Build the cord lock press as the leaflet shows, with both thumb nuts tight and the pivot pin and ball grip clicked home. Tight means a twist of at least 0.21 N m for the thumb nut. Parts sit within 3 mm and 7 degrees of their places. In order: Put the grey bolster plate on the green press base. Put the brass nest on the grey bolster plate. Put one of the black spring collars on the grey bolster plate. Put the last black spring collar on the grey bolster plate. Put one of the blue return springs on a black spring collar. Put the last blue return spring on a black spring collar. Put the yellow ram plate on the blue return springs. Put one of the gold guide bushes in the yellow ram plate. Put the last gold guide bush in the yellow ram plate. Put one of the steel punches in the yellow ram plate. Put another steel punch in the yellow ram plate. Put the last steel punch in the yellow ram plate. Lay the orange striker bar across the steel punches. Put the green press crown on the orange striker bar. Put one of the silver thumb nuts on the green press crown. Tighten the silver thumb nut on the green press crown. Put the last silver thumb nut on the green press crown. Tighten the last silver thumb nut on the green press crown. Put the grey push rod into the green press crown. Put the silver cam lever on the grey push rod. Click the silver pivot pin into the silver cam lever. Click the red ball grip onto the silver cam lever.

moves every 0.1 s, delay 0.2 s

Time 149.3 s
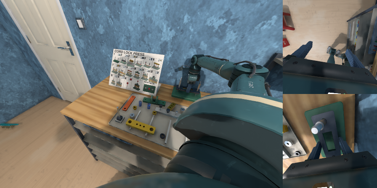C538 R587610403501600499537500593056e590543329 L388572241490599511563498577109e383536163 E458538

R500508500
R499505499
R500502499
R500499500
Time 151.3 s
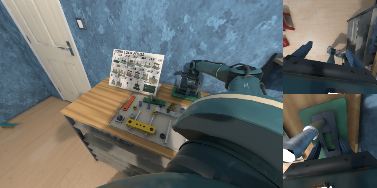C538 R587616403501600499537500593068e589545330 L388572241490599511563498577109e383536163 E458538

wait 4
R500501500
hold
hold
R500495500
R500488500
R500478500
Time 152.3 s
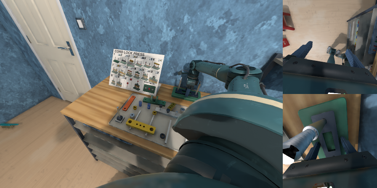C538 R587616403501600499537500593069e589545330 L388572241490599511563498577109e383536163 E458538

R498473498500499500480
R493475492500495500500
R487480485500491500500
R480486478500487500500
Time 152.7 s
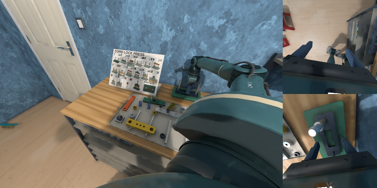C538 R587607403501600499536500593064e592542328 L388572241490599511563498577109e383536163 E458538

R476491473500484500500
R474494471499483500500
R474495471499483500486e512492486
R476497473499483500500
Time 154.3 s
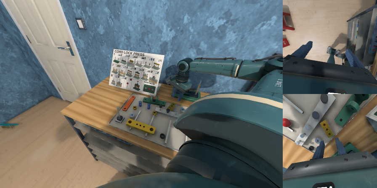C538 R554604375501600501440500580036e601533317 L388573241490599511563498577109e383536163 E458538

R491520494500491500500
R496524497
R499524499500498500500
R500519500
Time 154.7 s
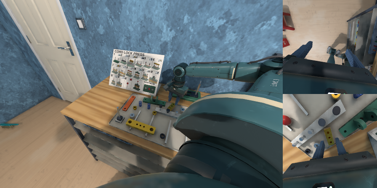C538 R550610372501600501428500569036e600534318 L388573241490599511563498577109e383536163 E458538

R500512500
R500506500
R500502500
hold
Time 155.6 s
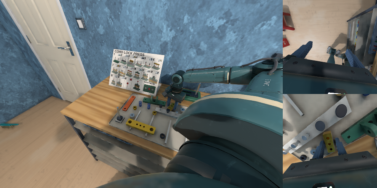C538 R549618372501600501427500568032e599536320 L388573241490599511563498577109e383536163 E458538

hold
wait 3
R500495500
R500490500
R500482500
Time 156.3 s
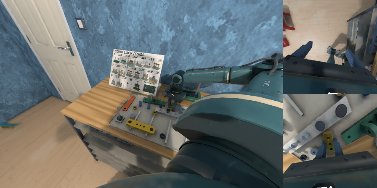C538 R549618371501600501427500568024e599536320 L388573241490599511563498577109e383536163 E458538

R501478500500501500500
R502473501500502500500
R503472501499503500500
R506477505500506500500
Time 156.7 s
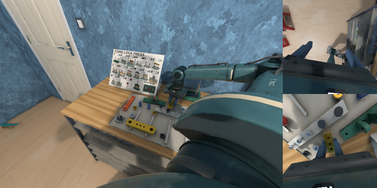C538 R550609372501600501427500569024e600534318 L388573241490599511563498577109e383536163 E458538

R509485508500511500500
R512493510500515500500
R515497511500517500500
R516499511500518500500
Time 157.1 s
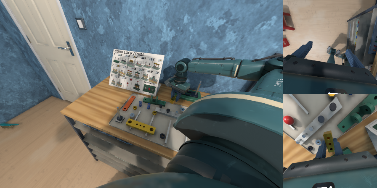C538 R553603374501600500436500577024e601533317 L388573241490599511563498577109e383536163 E458538

R516499511500518500500
R515499512500517500500
R516498512500517500500
R515498511500518500500
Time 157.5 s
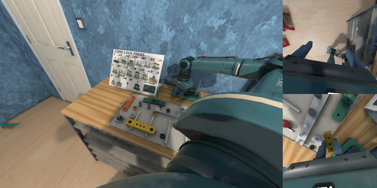C538 R561603379501600500460500592024e601532316 L388573241490599511563498577109e383536163 E458538

R516499511501518499500
R516499512501518499500
R516499512500518500500
R515498512500518500500
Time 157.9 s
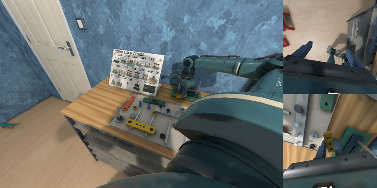C538 R568602383502600500486500599024e601532317 L388573241490599511563498577109e383536163 E458538

R515497512500517500500
R516498512500517500500
R516499514500516500500
R516500517500514500500
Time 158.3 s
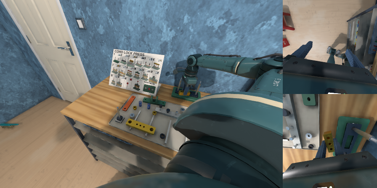C538 R574602387501600499508500600024e600533318 L388573241490599511563498577109e383536163 E458538

R516500521500512500500
R517500525501510499500
R517501527501508499500
R515504524500507500500
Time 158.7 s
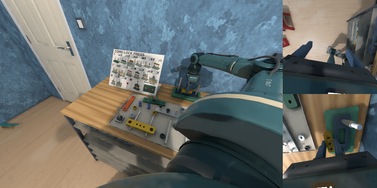C538 R582602396501600499530501595024e596537323 L388573241490599511563498577109e383536163 E458538

R511508518500505500500
R506512510
R502514504
R500512500
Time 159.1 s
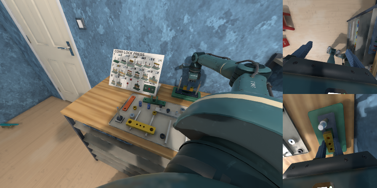C538 R587606403501600499537501593024e590543329 L388573241490599511563498577109e383536163 E458538

R499507500
R499503500500501500500
hold
hold
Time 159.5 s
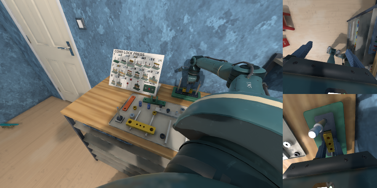C538 R587610404501600499537500593024e590544329 L388573241490599511563498577109e383536163 E458538

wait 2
R500500499
R499501499
R499503500
R499503500
R499504500
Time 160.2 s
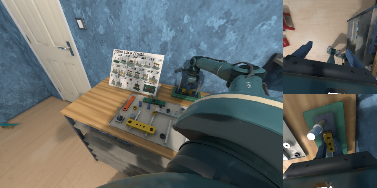C538 R587611403501600499537500593024e590544329 L388573241490599511563498577109e383536163 E458538

R500503500
R499505501
R499504501
R499502500
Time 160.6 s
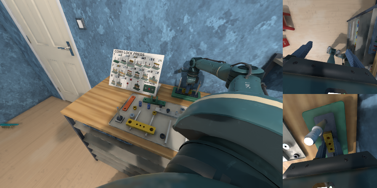C538 R587612403501600499537500593024e589545330 L388573241490599511563498577109e383536163 E458538

R500501500
hold
hold
hold
R499501500500500500514
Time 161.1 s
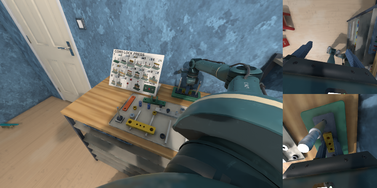C538 R587614404501600499537500593024e589545330 L388573241490599511563498577109e383536163 E458538

hold
hold
hold
hold
hold
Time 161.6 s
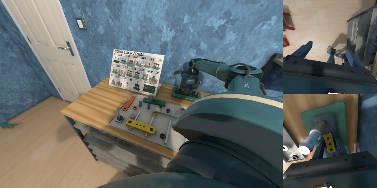C538 R586614404501600499537500593037e589545330 L388573241490599511563498577109e383536163 E458538

R500495499
R500488499
R500480499
R500478497
R499480488
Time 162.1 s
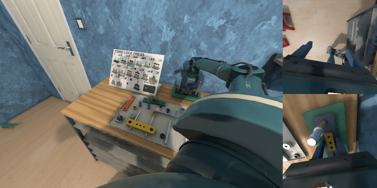C538 R586611403501600499537500593038e590544330 L388573241490599511563498577109e383536163 E458538

R498486477
R498493468e524479475
R498499463
R497503460
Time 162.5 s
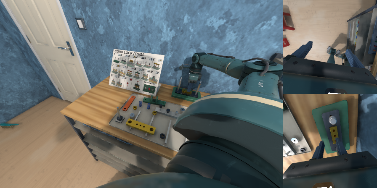C538 R586603395502600500537500593038e597536322 L388573241490599511563498577109e383536163 E458538

R498504459
R497504460
R497504461
R496503461e511486474
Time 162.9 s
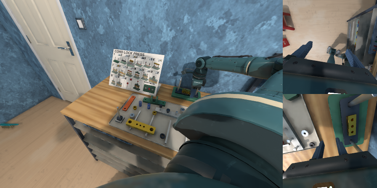C538 R585604380502600500537500593038e603529313 L388573241490599511563498577109e383536163 E458538

R496503462
R497506466500499501500
R498511470
R499519480
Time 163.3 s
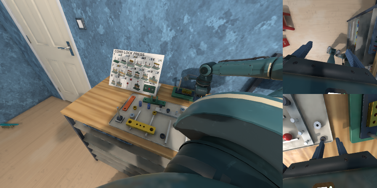C538 R583606362501600500537500593038e609521300 L388573241490599511563498577109e383536163 E458538

R499526490
R499527497
R500524500
R500516500
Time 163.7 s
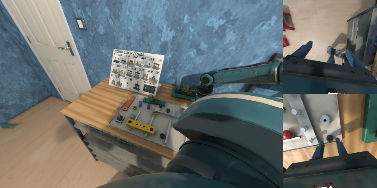C538 R583616357501600500536500593038e609521300 L388573241490599511563498577109e383536163 E458538

R500510501
R500504501
hold
hold
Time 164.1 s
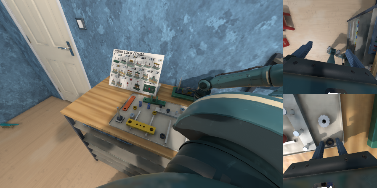C538 R583621357501600499537500593038e608523302 L388573241490599511563498577109e383536163 E458538

R500500500500500500462
hold
hold
hold
hold
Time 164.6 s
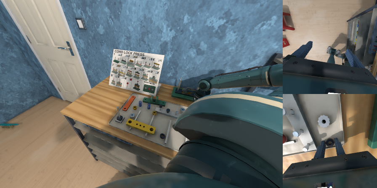C538 R583621357501600499537500593025e608523302 L388573241490599511563498577109e383536163 E458538

hold
R500497500
R500493500
R500488500
R500483501
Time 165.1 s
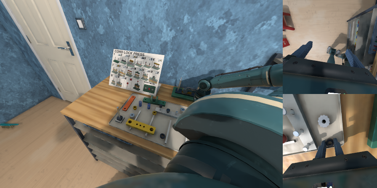C538 R583620357501600499537500593025e608523302 L388573241490599511563498577109e383536163 E458538

R500479501
R499476501
R500472500e504497488
R501469501
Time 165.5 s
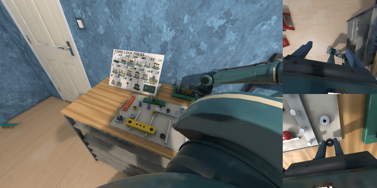C538 R583612357501600500537500593025e609521299 L388573241490599511563498577109e383536163 E458538

R502470504
R504473508
R508478516
R511483523
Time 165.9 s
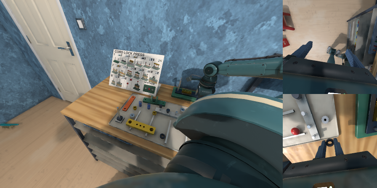C538 R584599359501600500537500593025e610519294 L388573241490599511563498577109e383536163 E458538

R513485526
R513485527
R513485526
R513485526
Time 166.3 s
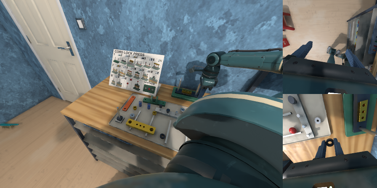C538 R589592369500600499537501593025e609521299 L388573241490599511563498577109e383536163 E458538

R514485526
R514485527
R512486527
R511486527
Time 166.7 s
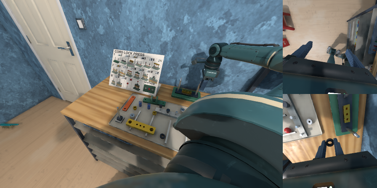C538 R594585380500600499537501593025e606524307 L388573241490599511563498577109e383536163 E458538

R512488527
R512492527
R511499524
R509507521
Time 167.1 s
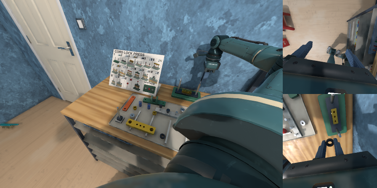C538 R599580391500600499537501593025e601530316 L388573241490599511563498577109e383536163 E458538

R505514513500501499500
R502518506
R501518502
R500515500
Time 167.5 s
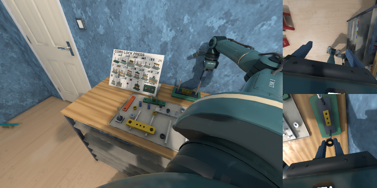C538 R602585397501600499537501593025e597535322 L388573241490599511563498577109e383536163 E458538

R499511500
R499507500
hold
hold
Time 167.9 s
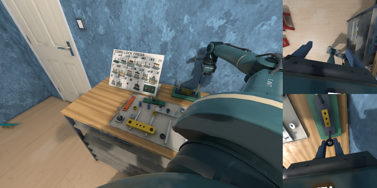C538 R602590397501600499537500593025e597535322 L388573241490599511563498577109e383536163 E458538

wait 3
R500501500
R499503500501499500500
R499504500
R500505500
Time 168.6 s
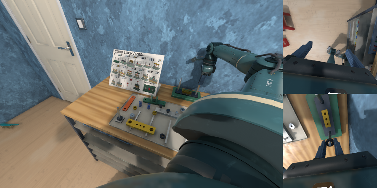C538 R601591397501600499537500593025e597535322 L388573241490599511563498577109e383536163 E458538

R500505501
R500505501
R500504500
R500502500
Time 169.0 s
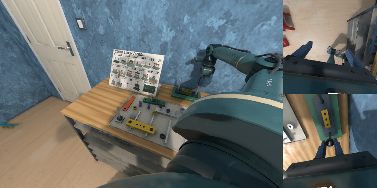C538 R601593398501600500537500593025e597535322 L388573241490599511563498577109e383536163 E458538

R500501500
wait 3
R500503500
R499506500
R499510500
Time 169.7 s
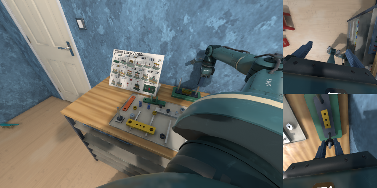C538 R601594398501600500537500593025e597535322 L388573241490599511563498577109e383536163 E458538

R500513501
R500516501
R500518500
R500516500
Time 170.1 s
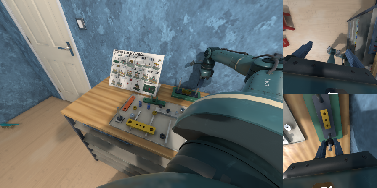C538 R601598398501600500537500593025e597536323 L388573241490599511563498577109e383536163 E458538

R500514500
R500509500
R500506500
hold
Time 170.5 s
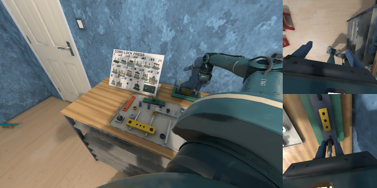C538 R601605398501600500537500593025e596537323 L388573241490599511563498577109e383536163 E458538

hold
hold
R500500500500500500515
hold
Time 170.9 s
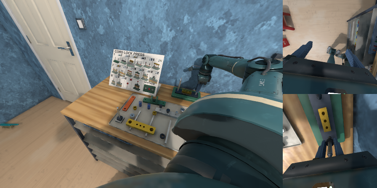C538 R601606398501600500537500593025e596537323 L388573241490599511563498577109e383536163 E458538

hold
hold
hold
hold
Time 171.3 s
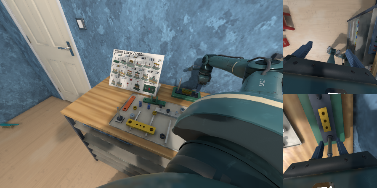C538 R601606398501600500537500593040e596537323 L388573241490599511563498577109e383536163 E458538

R500498500 L500498500
R500491500e499493501 L500491500e500491500
R500482500e500485500 L500482500e500484500
R501478500e500482500 L500478500e499481500
R500479500e500482500 L500480500e500482501
R500486500e499484501 L500486500e499484499
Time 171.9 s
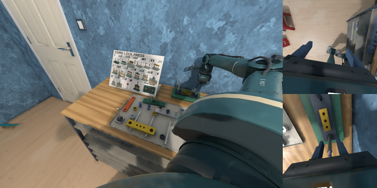C538 R601604398501600500537500593040e596536323 L388571241490599511563498577109e383534163 E458538

Re499489501 Le500489499
hold
hold
hold
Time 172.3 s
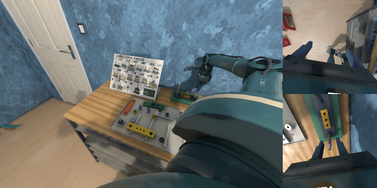C538 R601606398501600500537500593040e596537324 L388573241490599511563498577109e383535163 E458538

hold
R495498502
R488497505
R481497506
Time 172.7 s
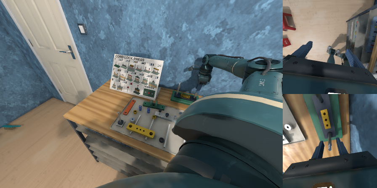C538 R601606398501600500537500593040e596537323 L388573241490599511563498577109e383535163 E458538

R477498503
R475498492
R473499479
R472501469
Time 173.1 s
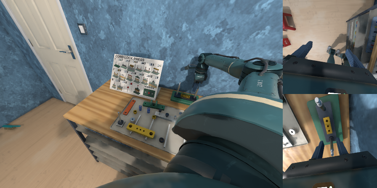C538 R594604399501600500537500593040e595539325 L388573241490599511563498577109e383535163 E458538

R470503464
R470505462
R469507463
R469508464499500501500
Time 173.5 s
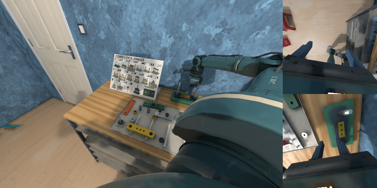C538 R581605386502600500537499593040e601529316 L388573241490599511563498577109e383535163 E458538

R471509465
R471510466e504496493
R470509466
R470508466
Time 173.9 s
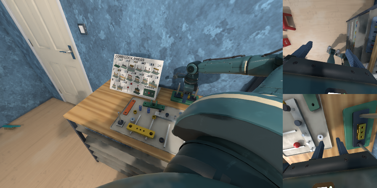C538 R568609371501600500537500593040e603525312 L388573241490599511563498577109e383535163 E458538

R471508465
R471509465
R470509465
R470509465
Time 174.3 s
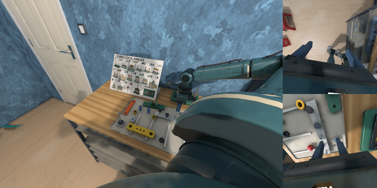C538 R556612356501600500537500593040e603524312 L388573241490599511563498577109e383535163 E458538

R470509466
R470509465
R469508465
R470509465
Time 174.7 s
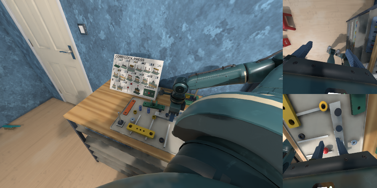C538 R545616344501600500537500593040e601526315 L388573241490599511563498577109e383535163 E458538

R473511466
R481516469
R490520474
R496521481
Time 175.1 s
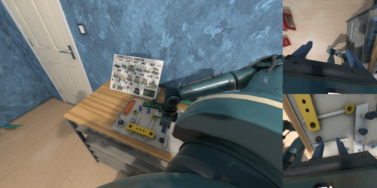C538 R531621327501600500537500593040e596537323 L388573241490599511563498577109e383535163 E458538

R498519488
R499514495
R500510499
R500505500
